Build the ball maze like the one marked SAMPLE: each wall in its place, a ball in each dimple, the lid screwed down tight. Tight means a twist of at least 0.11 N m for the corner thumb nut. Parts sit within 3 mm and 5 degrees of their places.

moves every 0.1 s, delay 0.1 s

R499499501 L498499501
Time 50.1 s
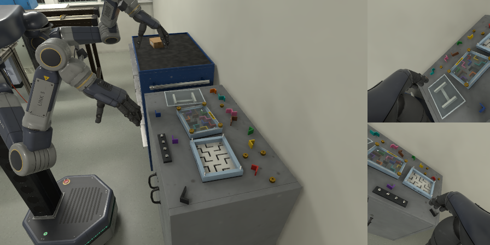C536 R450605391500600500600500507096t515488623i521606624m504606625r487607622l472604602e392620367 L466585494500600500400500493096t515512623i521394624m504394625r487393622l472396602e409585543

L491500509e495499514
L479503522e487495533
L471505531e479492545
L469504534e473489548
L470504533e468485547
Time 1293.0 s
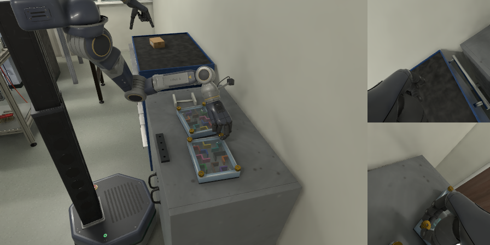C536 R536650428500600500546500411010t514534624i523559625m506560625r490543556l478542551e449621466 L444587576500600500406500467071t515512623i515396624m506456574r490459566l479461560e347559589

Ri496486495m500485493
hold
hold
Rt505529487i496484493m501487493
hold
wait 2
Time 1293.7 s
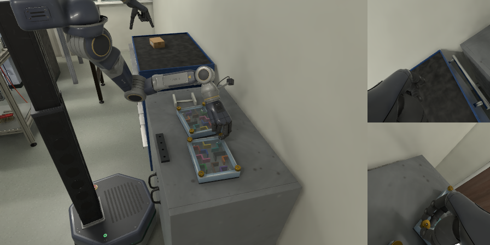C536 R536650428500600500546500411008t515535624i525560625m504557624r490543556l478542551e449621466 L444587576500600500406500467071t515512623i515396624m506456574r490459566l479461560e347559589

hold
Rt503530487i496483493m501489495
hold
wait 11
R500499499500507500500
R500499499500513500500i496482493m500488494e509490509
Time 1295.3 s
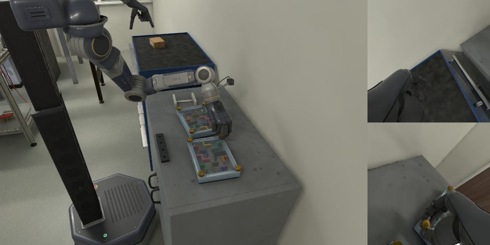C536 R536650428500600500542500409009t515535624i524560625m505558625r490543556l478542551e450620467 L444587576500600500406500467071t515512623i515396624m506456574r490459566l479461560e347559589

R500499499500509500500t503527489i497483493m500490494
R499499499500503500500t503524491i497485494m500491495
Rt503521492i498486494m501492496
hold
hold
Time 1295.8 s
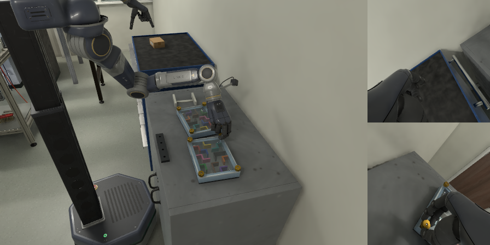C536 R536650428500600500534500406009t514535624i525559625m505558625r490543556l478542551e451619469 L444587576500600500406500467071t515512623i515396624m506456574r490459566l479461560e347558589

hold
hold
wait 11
Rt504521492i495486494
hold
hold
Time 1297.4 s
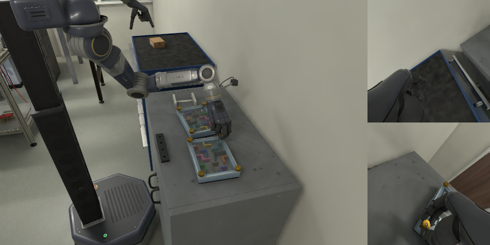C536 R536650428500600500534500406009t515535624i525560625m506558625r490543556l478542551e451619469 L444587576500600500406500467071t515512623i515396624m506456574r490459566l479461560e347558589

hold
hold
hold
hold
R499499499500507500500
R499500499500513500500
